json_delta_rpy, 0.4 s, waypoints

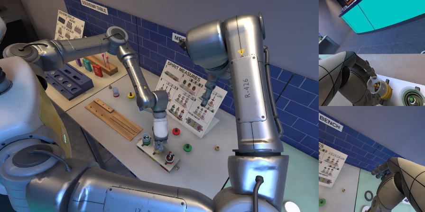R 600 -209 500, 0 0 -100, 100 0 0, 104, tips 9 -10 133, 25 112 135, 7 113 135, -11 113 131. L 478 -47 94, 2 0 -100, 39 92 0, 32, tips 14 -24 134, 26 -74 135, 7 -71 135, -11 -47 60. Base. Camera 226 -494 892, 35 60 -72, 87 -49 1

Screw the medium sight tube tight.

{"right": {"position": {"x": 0.9, "y": 1.8, "z": -0.1}, "thumb": {"thumb_x": 0.0, "thumb_y": 0.1, "thumb_z": 0.0}}, "left": {"position": {"x": -3.0, "y": 2.1, "z": -0.4}, "rotation": {"roll": 0.1, "pitch": 1.0, "yaw": -44.7}, "grip": 0.17, "thumb": {"thumb_x": 1.0, "thumb_y": -20.9, "thumb_z": -5.9}, "index": {"index_x": -1.8, "index_y": 12.7, "index_z": -3.3}, "middle": {"middle_x": -0.6, "middle_y": 8.9, "middle_z": -3.4}, "ring": {"ring_x": 0.0, "ring_y": 0.7, "ring_z": 0.3}}, "base": {"forward": 0.1, "left": 0.0, "turn_left": 0.0}}
